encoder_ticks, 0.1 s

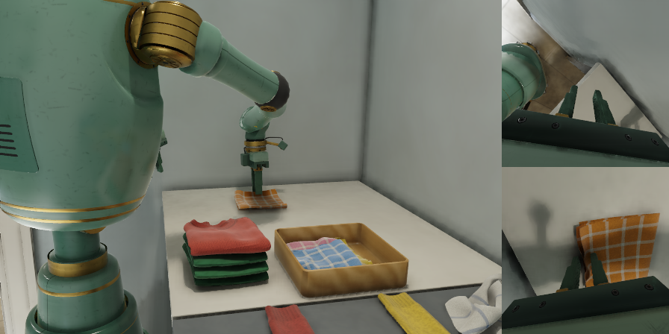R joints 73 18 -95 57 103 -89 -66, 540 -175 825, -6 -8 -99, -72 -69 10, 20. L joints 11 3 -34 121 49 -140 -21, 374 88 887, 30 0 -95, 91 -30 29, 30. Torso joints 380. Base. Camera -654 -786 1222, 86 46 -24, 47 -88 1
2877,2258,969,2695,3216,1039,1302,20,2168,2082,1658,3422,2607,454,1812,30,380,0,0,2048

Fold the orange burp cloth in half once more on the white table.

2875,2256,972,2692,3215,1045,1297,20,2168,2082,1658,3422,2607,454,1812,30,380,0,0,2048
